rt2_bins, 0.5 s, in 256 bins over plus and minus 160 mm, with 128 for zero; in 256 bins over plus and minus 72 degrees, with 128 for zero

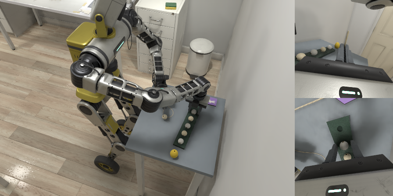R 512 28 35, 0 0 -100, 99 -10 0, 42. L 366 -61 110, 43 -90 10, -90 -43 4, 3. Base. Camera 534 -743 1021, -23 59 -77, 93 36 0

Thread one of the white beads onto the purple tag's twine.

0 128 128 123 128 128 128 218 128 128 128 128 128 128 255 128 128 128
